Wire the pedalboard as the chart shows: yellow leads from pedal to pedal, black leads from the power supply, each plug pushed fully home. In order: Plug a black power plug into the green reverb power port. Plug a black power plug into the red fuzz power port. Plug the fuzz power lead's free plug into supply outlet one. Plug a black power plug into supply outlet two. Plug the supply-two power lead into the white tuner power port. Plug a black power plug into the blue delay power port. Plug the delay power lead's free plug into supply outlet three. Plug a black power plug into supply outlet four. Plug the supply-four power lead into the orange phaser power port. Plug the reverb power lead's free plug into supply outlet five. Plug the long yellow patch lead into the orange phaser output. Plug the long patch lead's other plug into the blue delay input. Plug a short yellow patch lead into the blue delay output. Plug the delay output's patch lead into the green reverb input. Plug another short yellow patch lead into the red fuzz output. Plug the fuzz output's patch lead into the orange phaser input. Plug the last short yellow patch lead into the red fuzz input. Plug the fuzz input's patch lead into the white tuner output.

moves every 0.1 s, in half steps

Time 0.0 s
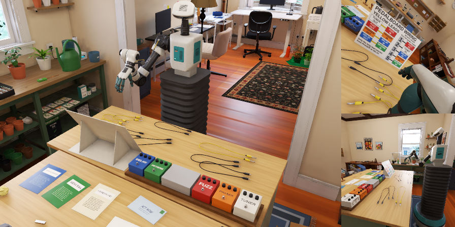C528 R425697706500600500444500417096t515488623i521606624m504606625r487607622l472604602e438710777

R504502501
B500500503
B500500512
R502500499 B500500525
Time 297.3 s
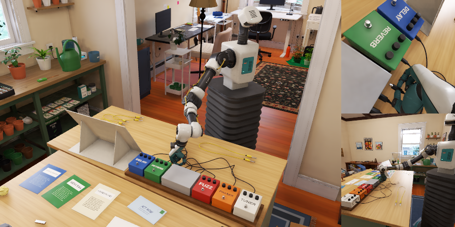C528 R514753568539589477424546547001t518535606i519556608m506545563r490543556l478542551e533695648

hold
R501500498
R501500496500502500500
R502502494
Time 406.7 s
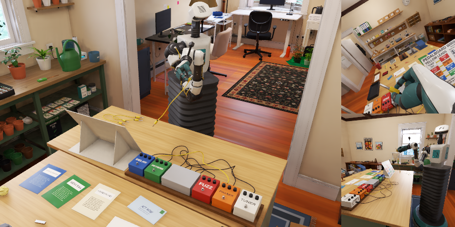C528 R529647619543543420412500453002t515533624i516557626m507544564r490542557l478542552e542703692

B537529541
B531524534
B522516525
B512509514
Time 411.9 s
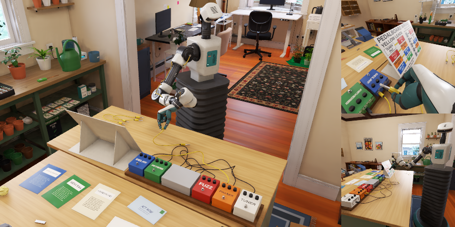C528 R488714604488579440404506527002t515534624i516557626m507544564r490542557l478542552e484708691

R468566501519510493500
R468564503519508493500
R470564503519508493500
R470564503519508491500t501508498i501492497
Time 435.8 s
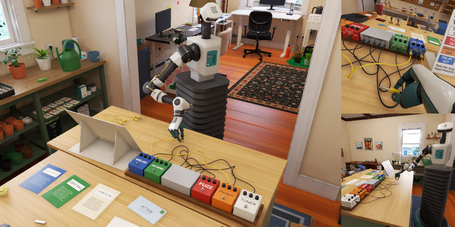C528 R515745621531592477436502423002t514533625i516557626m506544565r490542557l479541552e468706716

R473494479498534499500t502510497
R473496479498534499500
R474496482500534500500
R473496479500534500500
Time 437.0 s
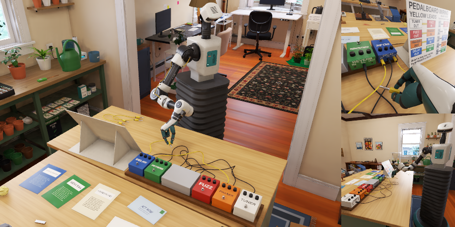C528 R498741609511592461402504481002t515533625i516557626m506544565r490542557l479541552e481712704

hold
hold
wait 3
R502500501
R501500502
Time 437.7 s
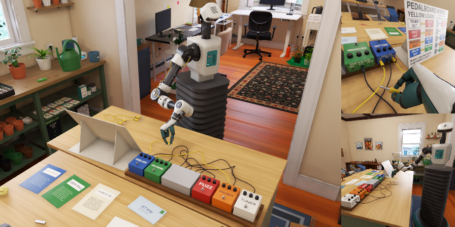C528 R497741609510592461402504483002t515533625i516557626m506544565r490542557l479541552e482712703

hold
hold
hold
B503502499
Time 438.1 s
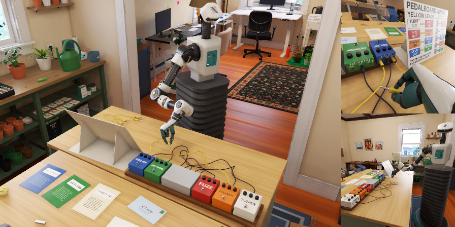C528 R497741609510592461402504483002t515533625i516557626m506544565r490542557l479541552e481712703

B510506497
B521513494
B532520491
B541525489
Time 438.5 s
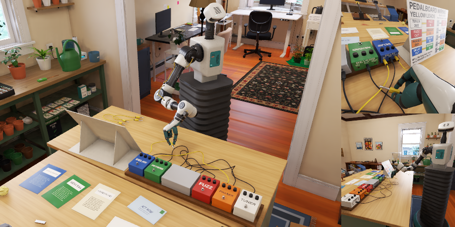C528 R503741605510592461401504484002t515533625i516557626m506544565r490542557l479541552e489713700

B546527487
B547527487
B544526488
B538523489
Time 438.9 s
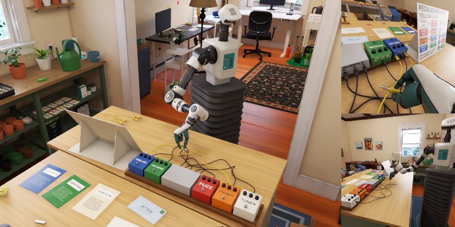C528 R518741596508592461401503488002t515533625i516557626m506544565r490542557l479541552e505712692

B529518492
B518511495
B508505498
hold
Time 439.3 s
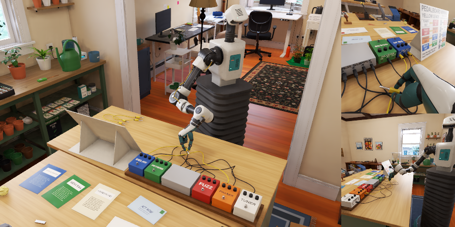C528 R523741593507592461401503489002t515533625i516557626m506544565r490542557l479541552e512712689

hold
hold
hold
hold
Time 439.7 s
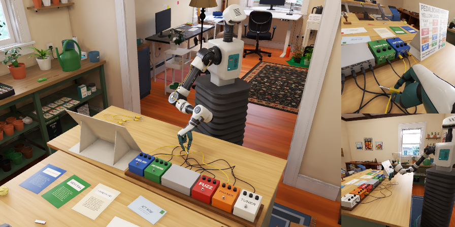C528 R521741594508592461401504489002t515533625i516557626m506544565r490542557l479541552e513712689

hold
hold
hold
R498502499500504500500
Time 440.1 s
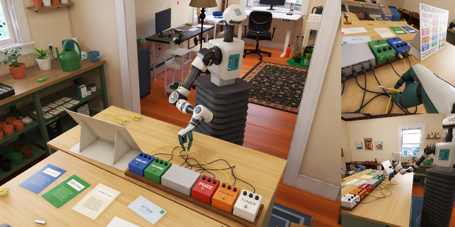C528 R522741593508592461401504489002t515533625i516557626m506544565r490542557l479541552e513712688

R497504497500508500500
R492506491502516501500
R488508486502522501500
R481508480502530501500
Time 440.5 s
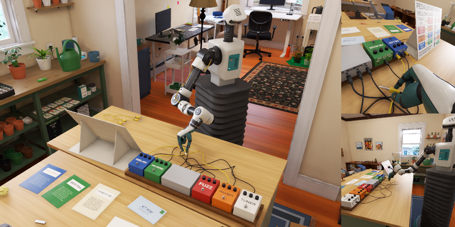C528 R519742591503592461400504501002t515533625i516557626m506544565r490542557l479541552e516713686

R477512479502536501500
R475512478502538499500
R475512478502536499500
R475510478502536501500
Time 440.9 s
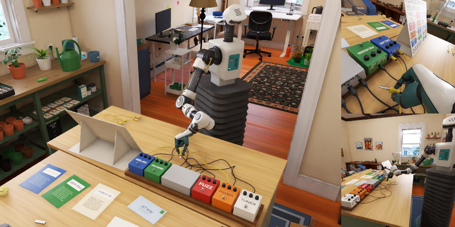C528 R514745587494593463403504526002t515533625i516557626m506544565r490542557l479541552e524714677

R477510479504536501500
R476512476504538501500
R476514476502536501500
R477516472500532500500
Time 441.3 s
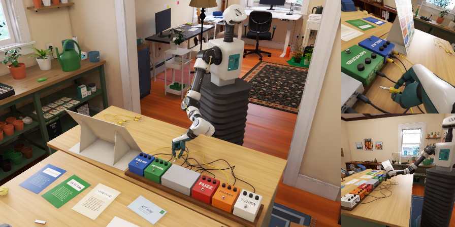C528 R508747582485593467413503549002t515533625i516557626m506544565r490542557l479541552e532711667

R481516471500526500500
R486514477500518500500t502510497i501490497
R494510486500510500500t502512496i501489496m500501499r500501499l500500499
R497504495t502510497i501490497
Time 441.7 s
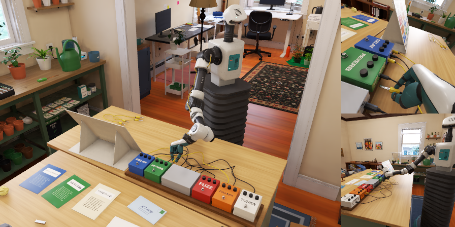C528 R506750577482594470419504558002t515534625i516557626m506545564r490543557l479541552e538707658

R500500500500502500500i502491497m500500499
hold
Rt501509498
Rm500500501l500500501
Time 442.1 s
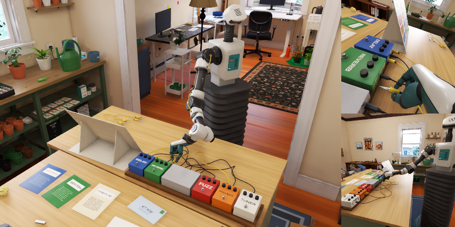C528 R506750577482594470419503559002t515534625i517557626m507545563r490543557l478541551e539706658

hold
hold
R499498502
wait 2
R499500502
hold
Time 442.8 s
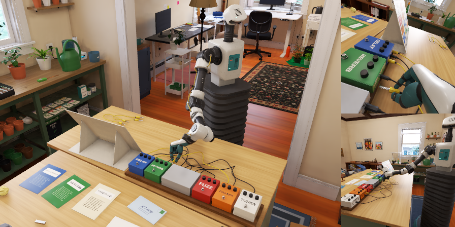C528 R505749577482594470419503559002t515533625i517557626m507545564r490543557l478541552e539706658

hold
hold
R501502498498502501500
R499502496
R499502496
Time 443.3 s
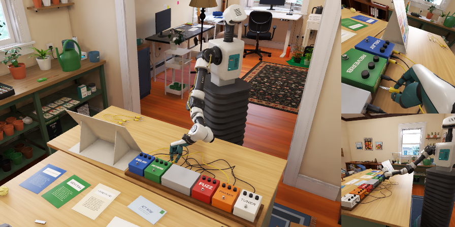C528 R505749576481593469420503559002t515534625i517557626m507545564r490543557l478541552e539706657

R499500496500502500500
R499500496
R499500496
R497500497
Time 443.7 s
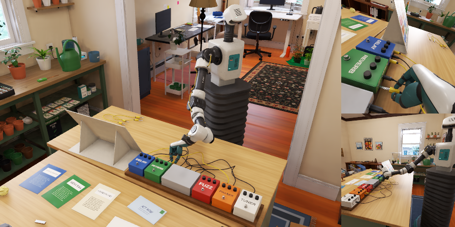C528 R505750575481593469420504560002t515534625i517557626m507545564r490543557l478541552e540705655

R497500497
R496500499
R499500498
R499500498
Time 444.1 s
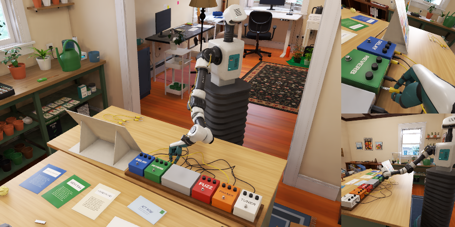C528 R504750574481593469420503560002t515534625i517557626m507545564r490543557l478541552e541704654

R499500498
R498500499
hold
hold
hold
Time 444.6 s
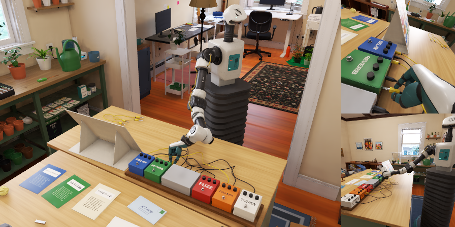C528 R503750574481593469420504560002t515534625i517557626m507545564r490543557l478541552e541703654

R500500500t502511497i501490497
R499500498i501489496m500500499l500500499
R499500496
R497500497
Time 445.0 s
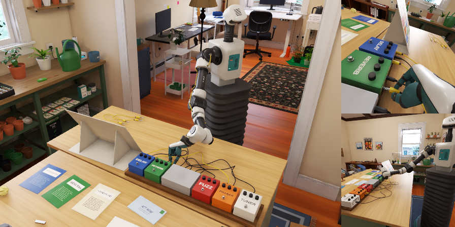C528 R503750573481593470420503560002t515534625i516557626m507545564r490543557l478541551e541703653

R497500495t502512497m500500499
R495500494
R496500493t503513496i502488496r500500499
R496500493t504514495i503486495
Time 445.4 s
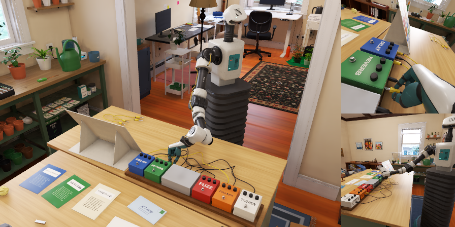C528 R502750572481593470420503560002t514535625i516557626m507545563r490543556l478541551e542701651

R496500493t504516495i503484494
R497500495t504517494i503481493
R497500495t504519493i503479491
Rt505521492i504478490
